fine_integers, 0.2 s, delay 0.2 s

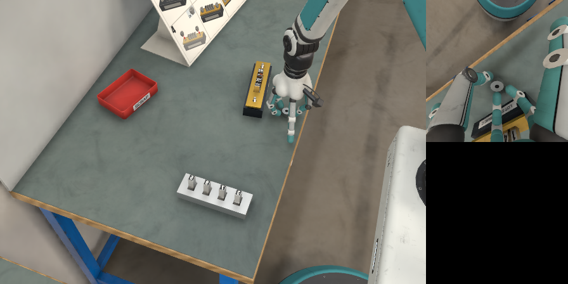R 391 -387 875, 0 0 -100, 100 0 0, 34, tips 0 -25 147, 113 -36 129, 15 20 147, -15 20 147, -113 -37 129. Base. Camera 305 443 1783, 21 -57 -80, -94 -35 0
39132,-38680,87493,22165,22215,38,3445,0,-2539,14739,11303,-3633,12870,1528,2046,14675,-1464,1996,14704,-11282,-3661,12888,0,0,0

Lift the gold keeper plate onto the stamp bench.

39128,-38601,88897,22165,22215,39,3341,0,-2444,14675,11321,-3693,12829,1506,2032,14658,-1439,1973,14711,-11289,-3661,12880,-3,-2,-2
